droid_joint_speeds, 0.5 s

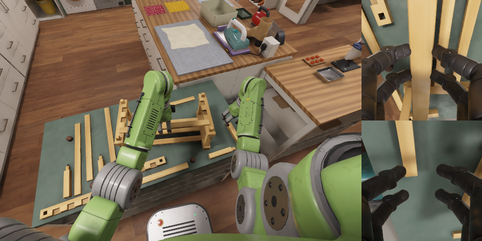R joints 24 2 42 64 135 135 12, 507 -362 90, 5 7 -100, -10 99 6, 36, tips 18 -26 146, 18 26 147, -18 26 147, -18 -26 146. L joints -28 -6 77 40 123 144 -34, 481 -15 187, 0 0 -100, 100 -9 0, 21, tips 19 18 146, 18 -19 146, -18 -19 146, -18 18 145. Torso joints 764. Base. Camera 103 -15 798, 54 -10 -84, -19 -98 0

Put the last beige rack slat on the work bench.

[0.00, 0.00, 0.00, 0.00, 0.00, 0.00, 0.00, 0.71, 0.000, 0.000, 0.000, 0.000, 0.000, 0.000, 0.000, 0.000, 0.000, 0.000, 0.000, 0.000, 0.00, 0.02, 0.11, -0.09, -0.08, 0.10, -0.08, 0.95, 0.000, 0.000, 0.000, 0.000, 0.000, 0.000, 0.000, 0.000, 0.000, 0.000, 0.000, 0.000, 0.000, 0.000, 0.000, 0.000]
